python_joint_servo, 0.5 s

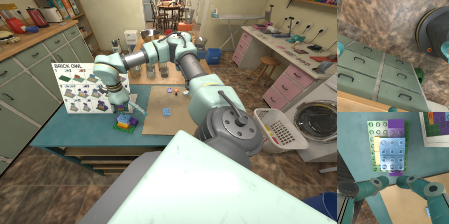R joints 98 47 -102 109 -117 99 -48, 470 -237 986, 0 0 -100, -19 -98 0, 79, tips 0 -15 146, 13 7 147, -98 57 126. L joints 105 80 -85 117 -128 134 -101, 359 429 1095, 0 0 -100, 0 -100 0, 142, tips 0 82 147, 71 -41 147, -71 -41 147. Torso joints 403. Base. Head -54 50. Camera 71 -61 1433, 38 -52 -77, -81 -59 0
right.servo_j([1.712, 0.826, -1.781, 1.911, -2.048, 1.726, -0.838])
right.gripper.move(0.079)
right.move_thumb(0.000, -0.015, 0.146)
right.move_index(0.013, 0.007, 0.147)
right.move_middle(-0.098, 0.057, 0.126)
left.servo_j([1.824, 1.400, -1.489, 2.047, -2.240, 2.333, -1.758])
left.gripper.move(0.142)
left.move_thumb(0.000, 0.082, 0.147)
left.move_index(0.071, -0.041, 0.147)
left.move_middle(-0.071, -0.041, 0.147)
torso.move(0.403)
base.move(0.000, 0.000, 0.000)
head.move(-0.941, 0.873)

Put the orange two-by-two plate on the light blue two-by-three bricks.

right.gripper.move(0.094)
right.move_thumb(0.000, -0.026, 0.147)
right.move_index(0.023, 0.013, 0.146)
right.move_middle(-0.098, 0.056, 0.126)
